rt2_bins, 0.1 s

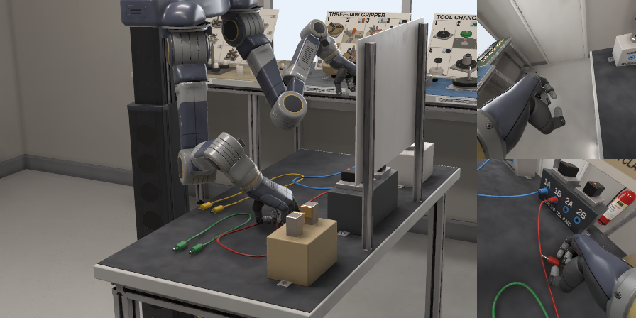R 378 -415 852, -8 24 -97, 95 31 0, 10, tips 17 29 106, 18 65 108, 7 43 74, -10 40 66, -22 39 59. L 400 305 1003, 8 -25 -97, -95 -31 0, 10, tips 17 -29 107, 18 -65 108, 6 -43 74, -10 -40 66, -21 -39 59. Base. Camera 906 -2071 1519, -34 90 -28, 94 34 -3

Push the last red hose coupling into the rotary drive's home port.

0 128 128 127 128 128 128 226 128 128 128 128 128 128 128 128 128 128 128 128 128 128 128 128 128 128 128 128 128 228 128 128 128 128 128 128 128 128 128 128 128 128 128 128 128 128 128 128
